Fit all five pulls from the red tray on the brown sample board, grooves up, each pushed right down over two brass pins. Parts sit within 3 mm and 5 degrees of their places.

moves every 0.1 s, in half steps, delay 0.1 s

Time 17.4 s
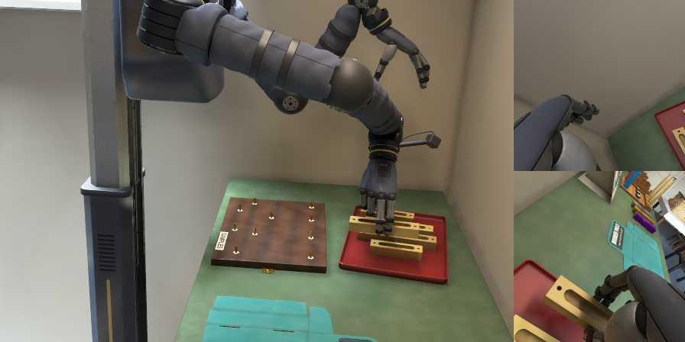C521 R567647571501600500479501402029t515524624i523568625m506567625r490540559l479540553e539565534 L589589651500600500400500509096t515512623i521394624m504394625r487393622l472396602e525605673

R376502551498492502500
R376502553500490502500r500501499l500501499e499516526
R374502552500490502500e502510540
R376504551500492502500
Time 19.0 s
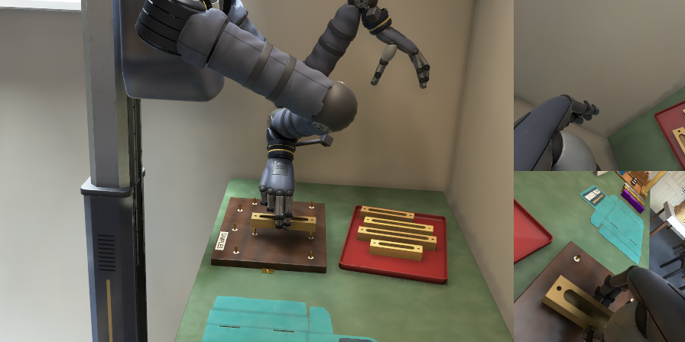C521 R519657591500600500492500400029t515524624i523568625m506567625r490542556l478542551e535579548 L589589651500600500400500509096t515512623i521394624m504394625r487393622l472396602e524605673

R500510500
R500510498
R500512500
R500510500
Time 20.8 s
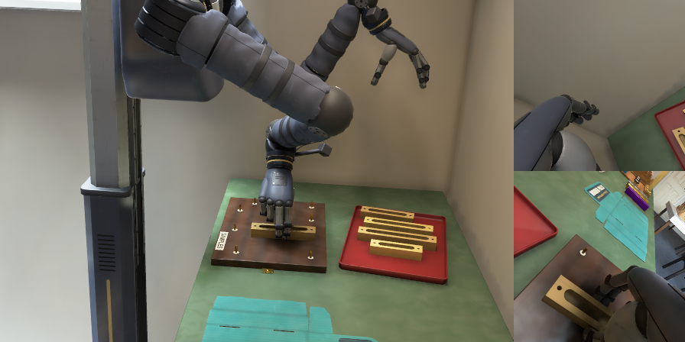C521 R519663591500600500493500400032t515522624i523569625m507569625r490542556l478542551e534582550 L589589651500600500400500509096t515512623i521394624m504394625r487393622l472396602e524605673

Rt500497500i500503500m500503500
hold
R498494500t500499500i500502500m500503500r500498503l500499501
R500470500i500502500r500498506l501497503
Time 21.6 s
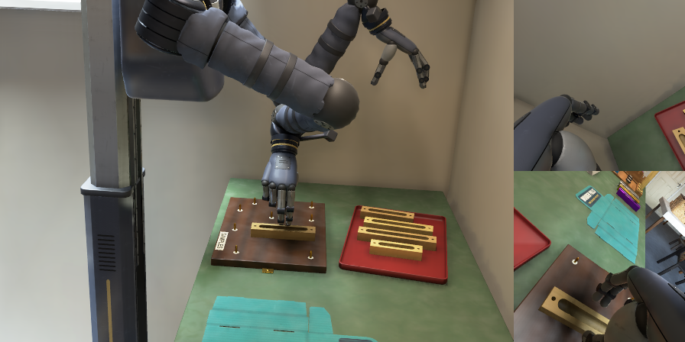C521 R520654592500600500488500401039t515519624i523574625m507574625r490540562l479540556e536577548 L589589651500600500400500509096t515512623i521394624m504394625r487393622l472396602e524605673

R539480522500554500500r500499503e508482502
R537490520500558500500r500500502
R537494518500558500500r500500502l500500502
R537496518500558500500
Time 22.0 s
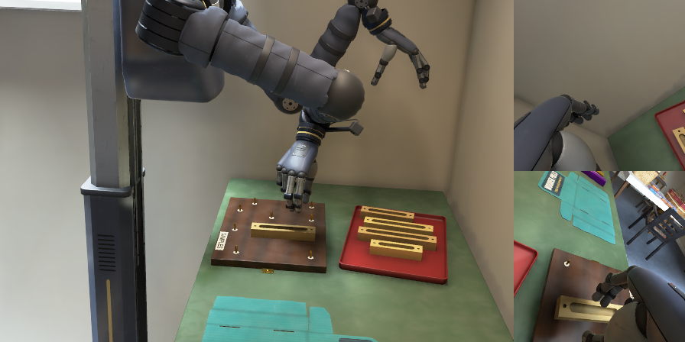C521 R529648597500600500447500415039t515519624i523574625m507574625r490540565l478540558e538573548 L589589651500600500400500509096t515512623i521394624m504394625r487393622l472396602e524605673

R537498520500558500500
R537500520502558500500r500500501l501500501
R537500518502558500500
R537500518500558498500
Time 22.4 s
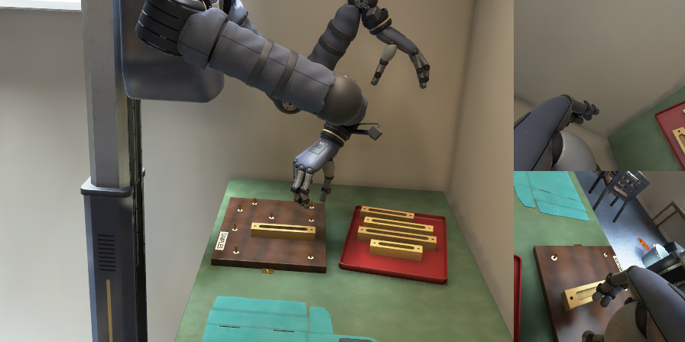C521 R536647601499600500420499441039t515519624i523574625m507574625r490540566l478540559e537575548 L589589651500600500400500509096t515512623i521394624m504394625r487393622l472396602e524605673

R537500518500558498500
R537500520500558500500
R537500518500558500500
R537500520500558498500
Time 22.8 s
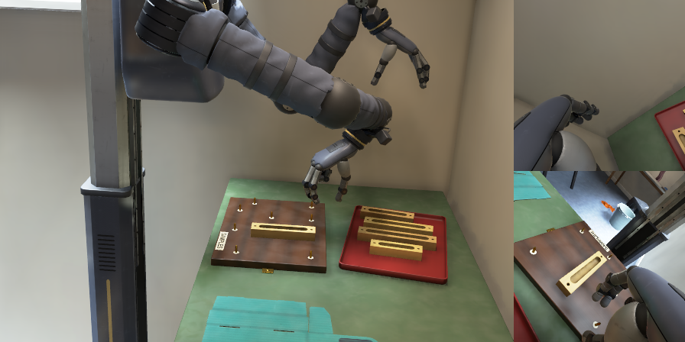C521 R545647605499600500401499485039t515519624i523574625m507574625r490540566l479540560e536577547 L589589651500600500400500509096t515512623i521394624m504394625r487393622l472396602e524605673

R537500520502558498500
R537500518502558500500
R537500518502558500500
R537500520500558498500
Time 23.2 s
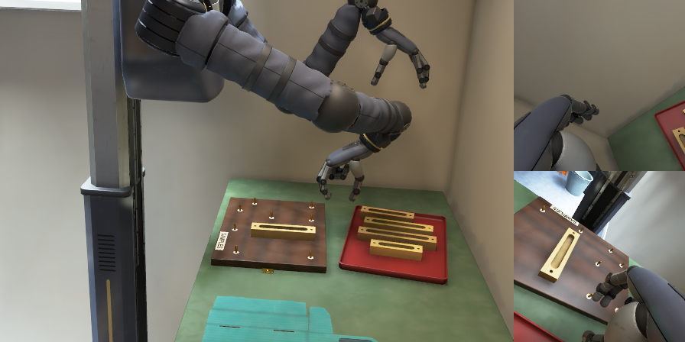C521 R553647609499600500404499528039t515519624i523574625m507574625r490540566l479540560e536578545 L589589651500600500400500509096t515512623i521394624m504394625r487393622l472396602e524605673

R537500520500558498500
R535500520500556500500
R535500518502556500500
R537500518502558498500
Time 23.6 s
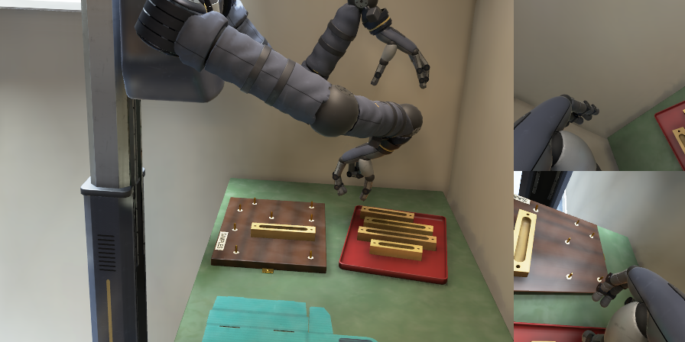C521 R561647614499600500424500565039t515519624i523574625m507574625r490540566l479540560e535579543 L589589651500600500400500509096t515512623i521394624m504394625r487393622l472396602e524605673

R537500518500558498500
R537500520500558500500
R537500520500558500500
R537500520500558498500
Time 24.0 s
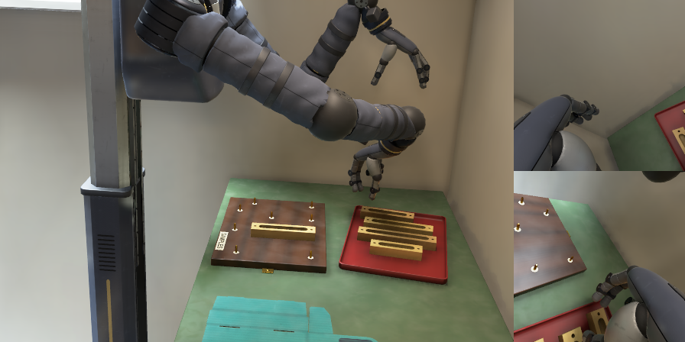C521 R568647617500600500454500589039t515519624i523574625m507574625r490540566l479540560e534580539 L589589651500600500400500509096t515512623i521394624m504394625r487393622l472396602e524605673

R537502520500558498500
R535502520500558498500
R537506518500558498500e496506498
R541514522502556498500e495514512
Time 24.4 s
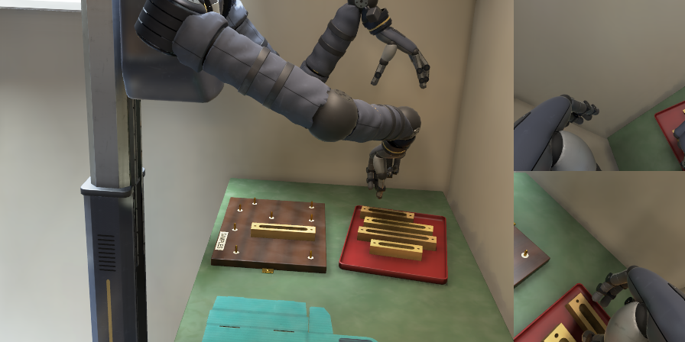C521 R577648622500600499500501600039t515519624i523574625m507574625r490540566l479540560e534580538 L589589651500600500400500509096t515512623i521394624m504394625r487393622l472396602e524605673

R543526526502550500500e497512528
R533538519500530500500
R516546509500512498500
R504534502500504498500
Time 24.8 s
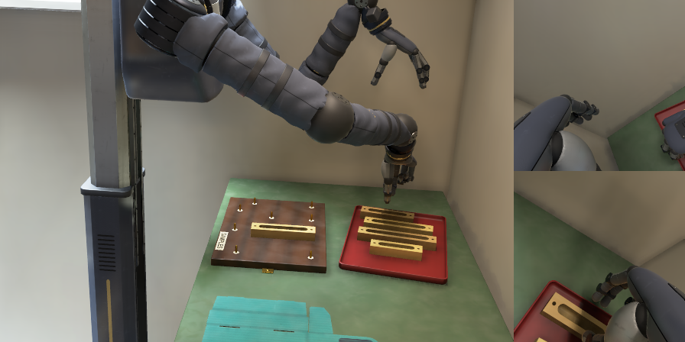C521 R585653626499600500528500596039t515519624i523574625m507574625r490540566l479540560e533583542 L589589651500600500400500509096t515512623i521394624m504394625r487393622l472396602e524605673

R500512500
hold
hold
R500514500
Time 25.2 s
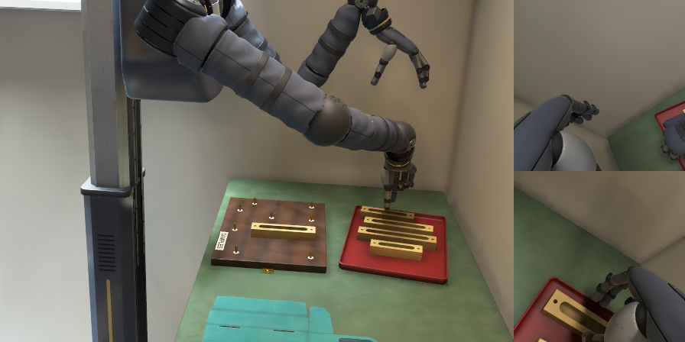C521 R585657626500600500530500595039t515519624i523574625m507574625r490540566l479540560e532585544 L589589651500600500400500509096t515512623i521394624m504394625r487393622l472396602e524605673

R502526500
R500534500
R500532500t500504500i500497500m500496500
R498530500i500496500m500495500
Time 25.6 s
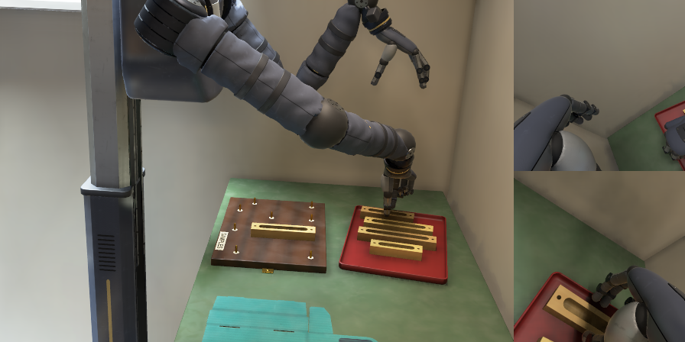C521 R585662626500600500530500595039t515519624i523574625m507574625r490540566l479540560e531587547 L589589651500600500400500509096t515512623i521394624m504394625r487393622l472396602e524605673

R500522500t500504500i500496500m500495500
R500512500t500504500i500496500m500495500
Rt500499500i500496500m499500500
Ri500496500
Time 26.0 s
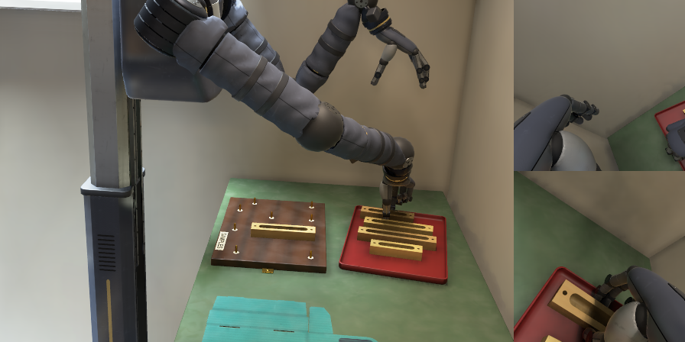C521 R585666626500600500530500595032t515523624i524569625m507569626r490540566l479540560e530589549 L589589651500600500400500509096t515512623i521394624m504394625r487393622l472396602e524605673

Rt500505499i500499500m500497499r500500499
Rt501514498i500497499m500493498r500500497l500500498
R500498500t502521495i499493498m500490497
R500494500t502520495i499492498r500500497l501500497
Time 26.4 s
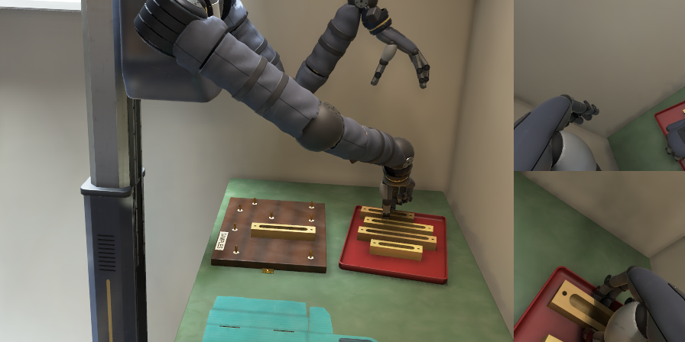C521 R585666626500600500530500595030t515524624i524568625m506568625r490540565l479540559e530589549 L589589651500600500400500509096t515512623i521394624m504394625r487393622l472396602e524605673

R500478500t501520495i499490498m499489497r500500497
R498458500m499488496l501501498
R488434499500496500500r500500497l500500498
R474420495500490500500m500489496l500500498
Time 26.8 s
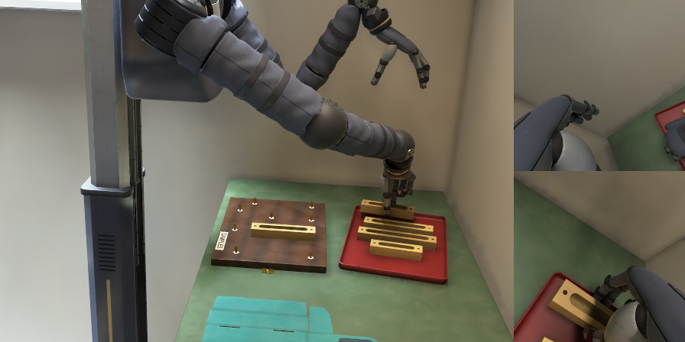C521 R585660626500600500530500595029t515524624i524568625m506568626r490540562l479540556e531587547 L589589651500600500400500509096t515512623i521394624m504394625r487393622l472396602e524605673

R446432490500474502500r500501497l500500498
R419456486500456502500
R407478484500446502500r500501497l500501498
R405490484500442500500
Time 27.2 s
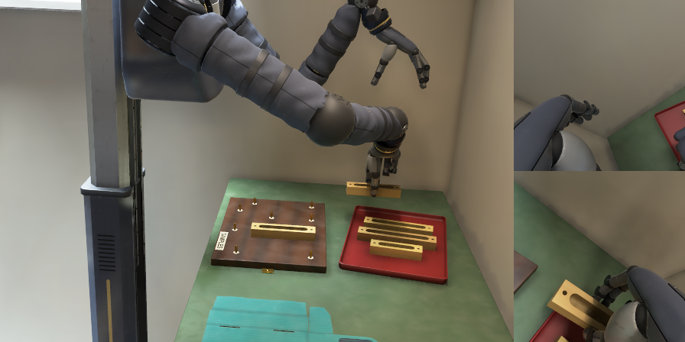C521 R572648624501600500507500600029t515524624i524568625m506568626r490541559l479540554e533582536 L589589651500600500400500509096t515512623i521394624m504394625r487393622l472396602e524605673

R403498486498442502500
R403502486498442502500r500501499l500501498
R403502486500442502500
R403500484500442502500
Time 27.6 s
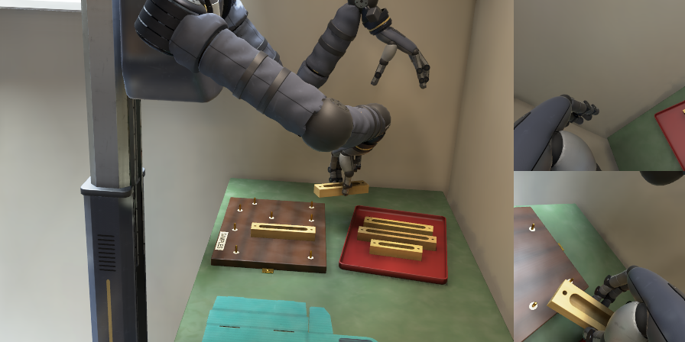C521 R552647621501600500466501594029t515524624i524568625m506568626r490541557l478541551e531582530 L589589651500600500400500509096t515512623i521394624m504394625r487393622l472396602e524605673

R403500484500442502500r500502499
R403502484500442502500
R403502486500442502500
R403500486500442502500
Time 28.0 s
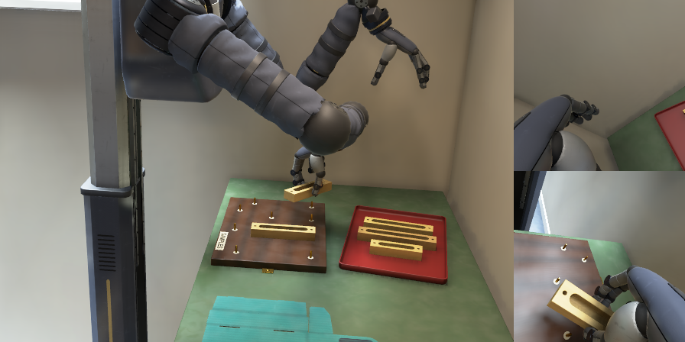C521 R532647618501600500431500572029t515524624i524568625m506568626r490543556l478542551e530583529 L589589651500600500400500509096t515512623i521394624m504394625r487393622l472396602e524605673

R403500486500442502500
R403500486498442500500
R403500486498442500500
R405504484500446502500
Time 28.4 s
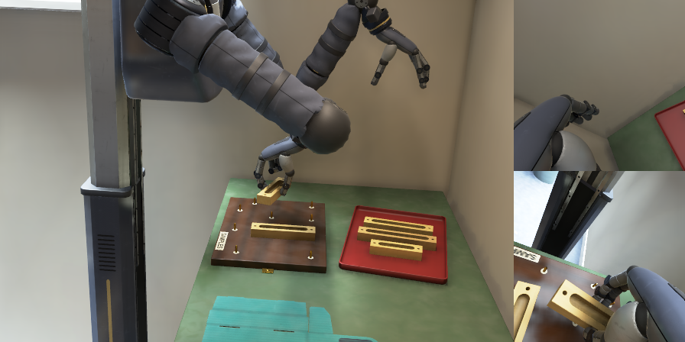C521 R514647615501600500409501542029t515524624i524568625m506568626r490543556l478542551e530584532 L589589651500600500400500509096t515512623i521394624m504394625r487393622l472396602e524605673

R409516486500458502500
R419528488500472500500
R450536492500486500500
R482538497
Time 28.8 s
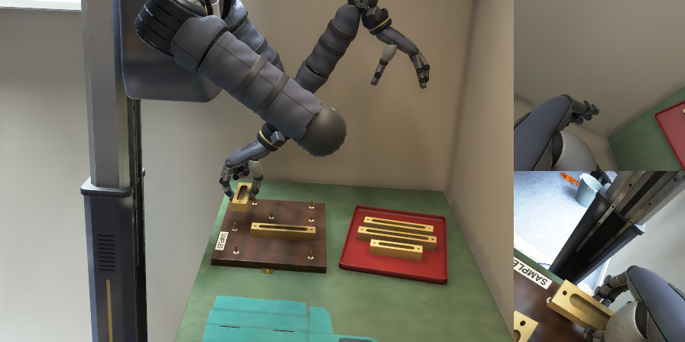C521 R493652612501600500400501510029t515524624i524568625m506568626r490543556l478542551e530587538 L589589651500600500400500509096t515512623i521394624m504394625r487393622l472396602e524605673

R498526498
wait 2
R500500500
hold
R500504500
